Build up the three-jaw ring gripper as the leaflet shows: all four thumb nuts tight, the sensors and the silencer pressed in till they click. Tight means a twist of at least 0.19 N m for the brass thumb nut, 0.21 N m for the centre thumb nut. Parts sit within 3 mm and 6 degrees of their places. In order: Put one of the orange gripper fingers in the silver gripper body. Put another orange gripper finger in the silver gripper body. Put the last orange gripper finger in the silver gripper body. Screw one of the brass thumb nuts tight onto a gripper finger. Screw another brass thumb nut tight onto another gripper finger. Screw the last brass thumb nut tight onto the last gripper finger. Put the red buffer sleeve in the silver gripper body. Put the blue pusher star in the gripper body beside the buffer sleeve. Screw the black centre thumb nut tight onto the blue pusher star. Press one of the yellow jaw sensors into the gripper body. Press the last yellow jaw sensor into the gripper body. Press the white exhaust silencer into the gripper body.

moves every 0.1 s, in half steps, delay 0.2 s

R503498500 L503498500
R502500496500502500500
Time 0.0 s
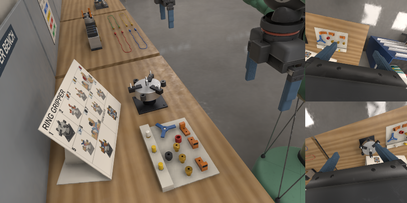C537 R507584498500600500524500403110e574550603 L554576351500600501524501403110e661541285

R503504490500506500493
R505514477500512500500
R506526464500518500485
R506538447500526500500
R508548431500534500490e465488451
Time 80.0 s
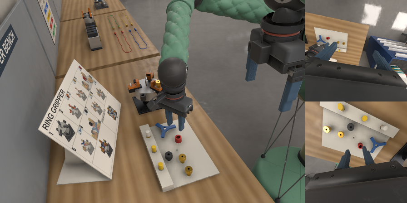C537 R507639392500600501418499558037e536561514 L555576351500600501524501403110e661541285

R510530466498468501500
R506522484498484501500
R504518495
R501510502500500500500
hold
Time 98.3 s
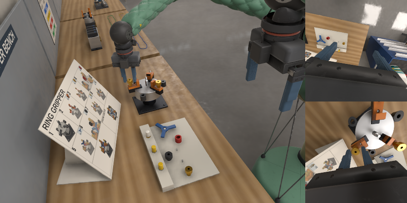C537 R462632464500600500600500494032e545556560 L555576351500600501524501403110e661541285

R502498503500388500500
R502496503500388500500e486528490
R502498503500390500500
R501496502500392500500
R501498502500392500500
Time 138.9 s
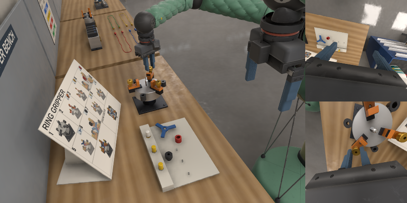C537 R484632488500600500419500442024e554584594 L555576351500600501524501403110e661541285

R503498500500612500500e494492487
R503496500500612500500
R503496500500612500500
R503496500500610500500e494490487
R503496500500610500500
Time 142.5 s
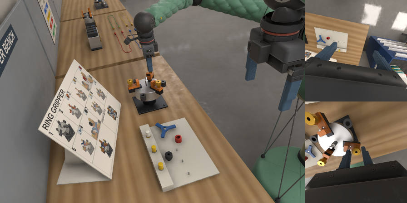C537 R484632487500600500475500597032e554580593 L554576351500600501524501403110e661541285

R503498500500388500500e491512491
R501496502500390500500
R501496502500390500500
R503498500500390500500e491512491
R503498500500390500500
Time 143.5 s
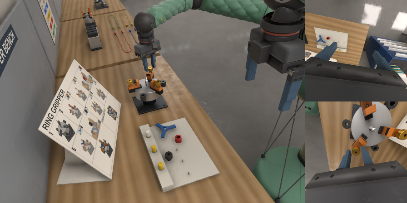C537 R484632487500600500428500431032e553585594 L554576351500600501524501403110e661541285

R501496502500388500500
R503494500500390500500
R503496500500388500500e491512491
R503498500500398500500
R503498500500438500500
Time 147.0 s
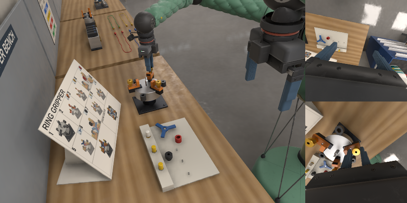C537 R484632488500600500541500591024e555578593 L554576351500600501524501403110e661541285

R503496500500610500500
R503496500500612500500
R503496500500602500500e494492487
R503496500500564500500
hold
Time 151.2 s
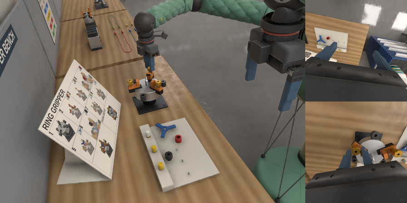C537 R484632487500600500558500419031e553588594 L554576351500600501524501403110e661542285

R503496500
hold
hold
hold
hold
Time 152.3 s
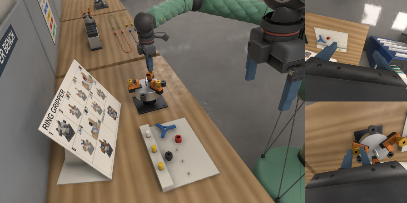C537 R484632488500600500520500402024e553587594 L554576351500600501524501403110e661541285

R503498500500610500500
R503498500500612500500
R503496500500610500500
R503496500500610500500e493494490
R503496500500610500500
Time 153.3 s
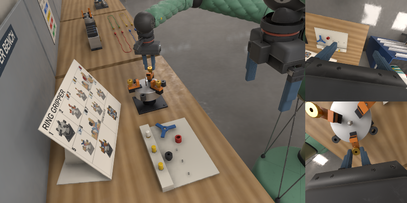C537 R484632488500600500405500532024e554583593 L555576351500600501524501403110e661541285

R503496500500610500500
R503496500500612500500e492496489
R503496500500610500500
R503496500500612500500e494490487
R503496500500612500500
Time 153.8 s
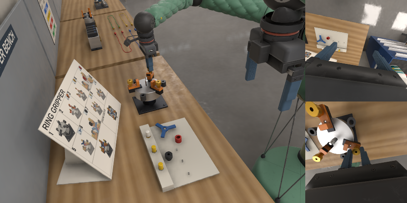C537 R484632488500600500479500598024e554580593 L554576351500600501524501403110e661541285

R503496500500610500500
R503496500500612500500e494490487
R503496500500610500500
R503496500500612500500
R503496500500610500500e492492486
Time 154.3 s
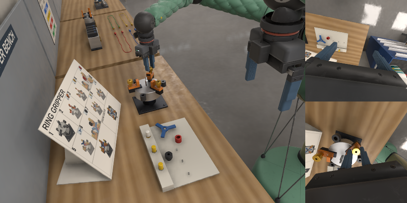C537 R484632488500600500575500566024e555577593 L554576351500600501524501403110e661541285

R503496500500600500500
R503496500500564500500
R503496500500524500500
hold
hold
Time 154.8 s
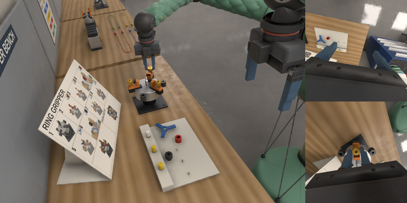C537 R484632488500600500600500492024e555575593 L554576351500600501524501403110e661541285

R503496500500500500510
R503496500500500500507
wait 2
R503496500500492500500
R503498500500454500500e491502487
R503498500500412500500
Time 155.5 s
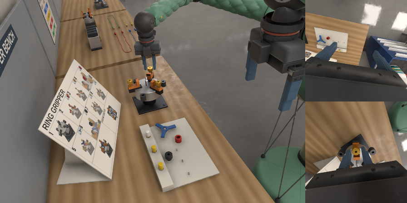C537 R484632488500600500600500492031e555575593 L555576351500600501524501403110e661541285

R500498500500392500500
R501498502500388500500
R503496500500390500500e490510490
R503496500500390500500
R503496500500388500500
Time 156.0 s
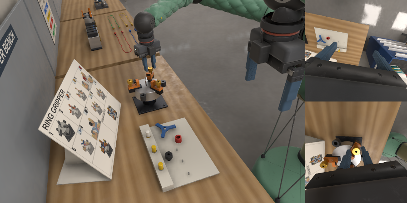C537 R484632487500600500578500562031e555577593 L554576351500600501524501403110e661541285

R501498502500390500500
R501498502498392501500e491512491
R503498500498392501500
R503496500500390500500
R503496500500388500500e490514490
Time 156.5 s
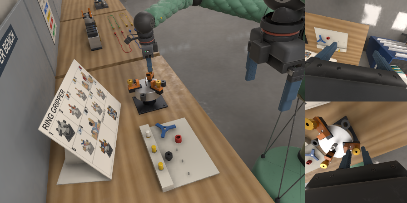C537 R484632488500600500485500599031e554580593 L554576351500600501524501403110e661541285

R501496502500390500500
R501496502500390500500
R503498500500390500500e491512491
R503498500500392500500
R503496500500388500500
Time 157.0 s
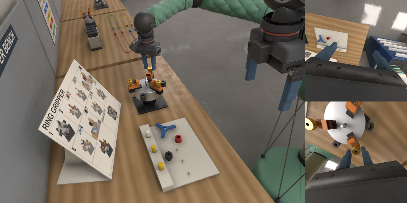C537 R484632488500600500407500536031e554583593 L555576351500600501524501403110e661541285

R503498500500386500500e491514491
R501498502500390500500
R501498502500388500500e493506490
R503498500499388498500
R503496500500388500500
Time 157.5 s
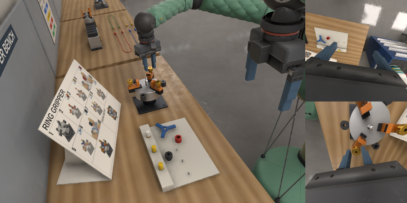C537 R484632487500600500421500438031e553585594 L554576351500600501524501403110e661541285

R503496500500392500500
R501498502500390500500e491510491
R500498500500390500500
R503498500500398500500
R503498500500436500500
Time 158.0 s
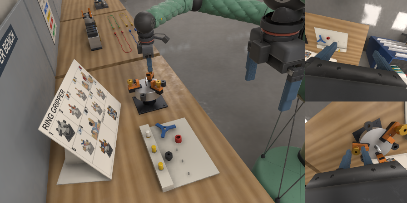C537 R484632488500600500515500401031e553587594 L554576351500600501524501403110e661541285

R503494500500478500500
R503496500500496500500
R503498500500500500469
hold
hold
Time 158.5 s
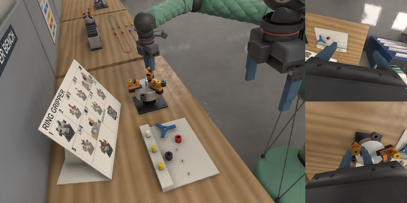C537 R484632487500600500560500420031e553589594 L554576351500600501524501403110e661541285

hold
R503496500500508500500
R503496500500544500500e495492489
R503496500500584500500
R503496500500604500500
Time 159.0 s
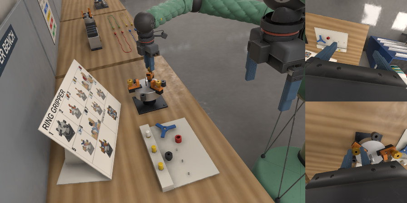C537 R484632488500600500558500418024e553589594 L554576351500600501524501403110e661541285

R503496500500608500500
R503496500500608500500e493496490
R503496500500608500500
R503496500500608500500e494490487
R503496500500608500500
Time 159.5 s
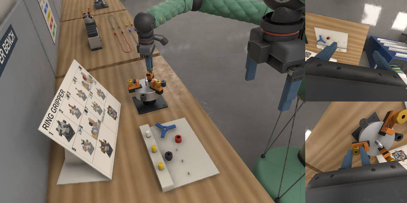C537 R484632488500600500471500404024e553587594 L554576351500600501524501403110e661541285

R503496500500608500500
R503496500500608500500
R503496500500608500500e492494489
R503496500500606500500
R503496500500608500500e494490487
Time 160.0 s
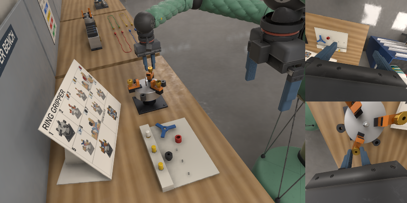C537 R484632488500600500403500475024e554585594 L554576351500600501524501403110e661541285

R503496500500608500500
R503496500500606500500
R503496500500606500500e494490487
R503496500500608500500
R503496500500606500500
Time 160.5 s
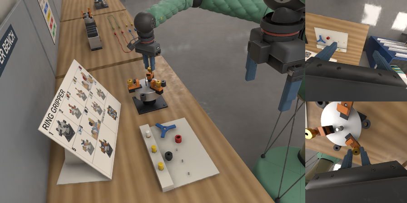C537 R484632488500600500427500568024e554582594 L554576351500600501524501403110e661541285

R503496500500606500500e492496489
R503496500500600500500
R503496500500576500500
R503496500500546500500e494494487
R502496499500524500500
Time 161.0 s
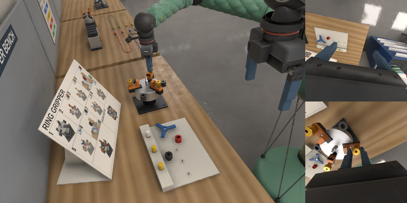C537 R484632488500600500517500599025e554579594 L554576351500600501524501403110e661541285

R503496500500510500500
hold
hold
R503496500500526500500
R503496500500552500500
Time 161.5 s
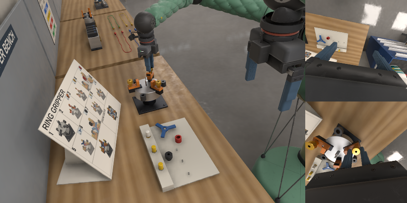C537 R484632488500600500539500592024e555578593 L554576351500600501524501403110e661541285

R501496502500560500500
R501496502500558500500
R503496500500550500500
R503496500500536500500e494492487
R503496500500522500500
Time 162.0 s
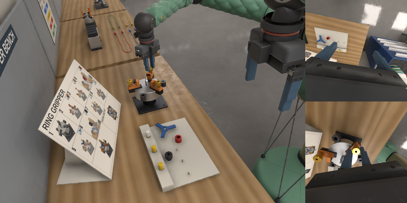C537 R484632488500600500572500569025e555577593 L555576351500600501524501403110e661541285

hold
R501496502500504500500
hold
hold
R501496502500500500510
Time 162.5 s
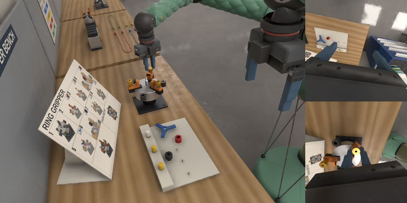C537 R484632487500600500583500555024e555576593 L554576351500600501524501403110e661541285

R501496502500500500508
hold
R503498500
hold
hold
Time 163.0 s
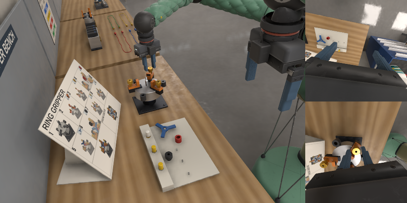C537 R484632488500600500584500555032e555576593 L554576351500600501524501403110e661541285

hold
R503490500
R503482500
R504474495
R507472485
R511474468
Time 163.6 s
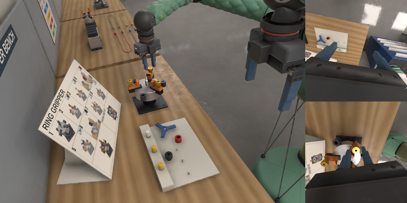C537 R484630487500600500584500555032e555575593 L554576351500600501524501403110e661541285

R517476451500502500500
R520482432
R524490417500502500503
R530504400500504500500e460490423
R534514388e458492412
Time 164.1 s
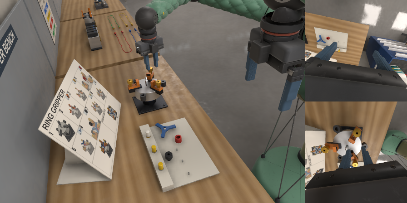C537 R488624474500600500584500554032e552572586 L555576351500600501524501403110e661541285

R536518381500502500500e456500406
R536520384500504500505e458502402
R536520384
R536520384498502501505
R536522384498504501500
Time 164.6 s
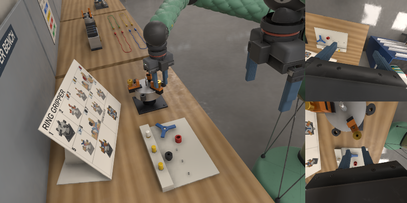C537 R497629443500600501586499551037e542569564 L554576351500600501524501403110e661541285

R535524390
R531530402e477514401
R526536418498502501500e482520415
R521542436e485526430
R515546455
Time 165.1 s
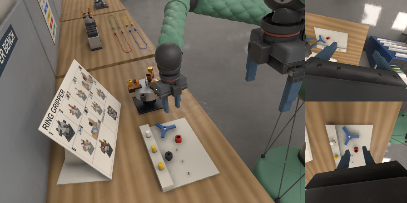C537 R505637413500600501587500549038e535570539 L555576351500600501524501403110e661541285

R509544471
R505538487499502498500
R505530497
R503522500
R502510503
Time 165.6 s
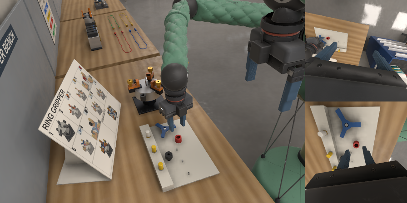C537 R508649404501600500588499548038e532575527 L555576351500600501524501403110e661541285

R502502503
hold
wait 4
R501498504
hold
hold
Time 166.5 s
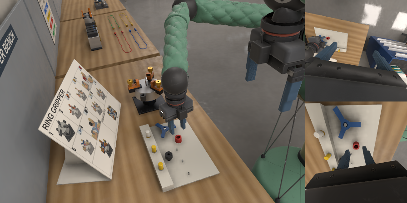C537 R508652404501600500588499548038e532577527 L555576351500600501524501403110e661541285

hold
R501504502
R503514500
R504530499
R503538498
R502536499
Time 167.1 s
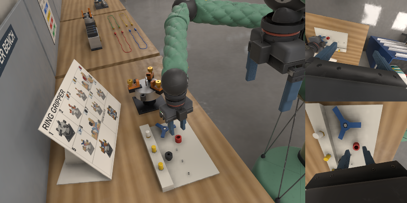C537 R508654404501600500588499548038e532578527 L555576351500600501524501403110e661541285

R501528502
R502514503
R502504503
hold
R501498502500500500462
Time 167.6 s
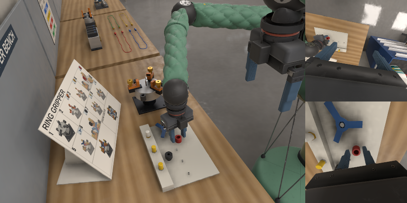C537 R508663403501600500588499548038e531583526 L554576351500600501524501403110e661541285

hold
hold
hold
hold
hold
